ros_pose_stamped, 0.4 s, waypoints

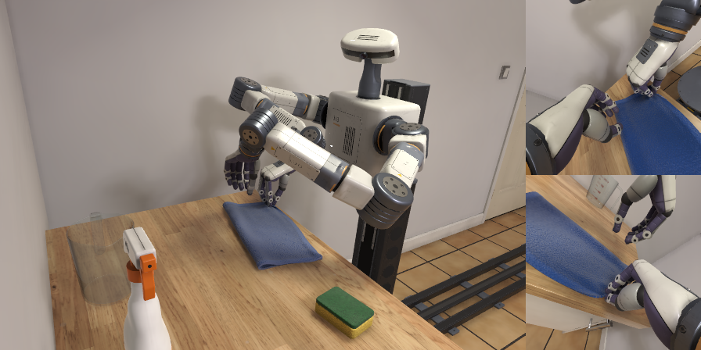R 439 81 24, 16 -1 -99, 99 -6 16, 0, tips 16 37 125, 22 50 126, 4 51 126, -13 47 122, -28 49 109. L 535 126 104, -1 0 -100, 5 100 0, 20, tips 15 -29 124, 21 -64 125, 4 -65 125, -13 -65 121, -28 -67 110. Camera 915 981 521, -41 -83 -38, -90 43 4
right_pose: {position: {x: 0.4386, y: 0.0806, z: 0.0243}, orientation: {x: 0.725, y: 0.684, z: 0.055, w: 0.060}}
right_gripper: {position: 0.0000}
right_thumb: {thumb_x: 0.0160, thumb_y: 0.0372, thumb_z: 0.1255}
right_index: {index_x: 0.0220, index_y: 0.0500, index_z: 0.1256}
right_middle: {middle_x: 0.0043, middle_y: 0.0514, middle_z: 0.1263}
right_ring: {ring_x: -0.0126, ring_y: 0.0467, ring_z: 0.1219}
right_little: {little_x: -0.0275, little_y: 0.0487, little_z: 0.1092}
left_pose: {position: {x: 0.5348, y: 0.1260, z: 0.1042}, orientation: {x: -0.026, y: -1.000, z: 0.000, w: 0.004}}
left_gripper: {position: 0.0200}
left_thumb: {thumb_x: 0.0148, thumb_y: -0.0292, thumb_z: 0.1242}
left_index: {index_x: 0.0210, index_y: -0.0639, index_z: 0.1252}
left_middle: {middle_x: 0.0041, middle_y: -0.0645, middle_z: 0.1254}
left_ring: {ring_x: -0.0126, ring_y: -0.0654, ring_z: 0.1212}
left_little: {little_x: -0.0280, little_y: -0.0670, little_z: 0.1097}

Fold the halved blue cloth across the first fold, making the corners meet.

right_pose: {position: {x: 0.4491, y: 0.0799, z: 0.0403}, orientation: {x: 0.716, y: 0.676, z: 0.118, w: 0.126}}
right_thumb: {thumb_x: 0.0165, thumb_y: 0.0585, thumb_z: 0.1176}
right_index: {index_x: 0.0199, index_y: 0.0380, index_z: 0.1206}
right_middle: {middle_x: 0.0045, middle_y: 0.0440, middle_z: 0.1227}
right_ring: {ring_x: -0.0126, ring_y: 0.0474, ring_z: 0.1218}
right_little: {little_x: -0.0277, little_y: 0.0489, little_z: 0.1092}
left_pose: {position: {x: 0.5349, y: 0.1255, z: 0.1045}, orientation: {x: -0.023, y: -1.000, z: 0.000, w: 0.004}}
left_gripper: {position: 0.0203}
left_thumb: {thumb_x: 0.0148, thumb_y: -0.0289, thumb_z: 0.1242}
left_index: {index_x: 0.0210, index_y: -0.0640, index_z: 0.1252}
left_middle: {middle_x: 0.0041, middle_y: -0.0649, middle_z: 0.1245}
left_ring: {ring_x: -0.0126, ring_y: -0.0671, ring_z: 0.1213}
left_little: {little_x: -0.0279, little_y: -0.0672, little_z: 0.1097}
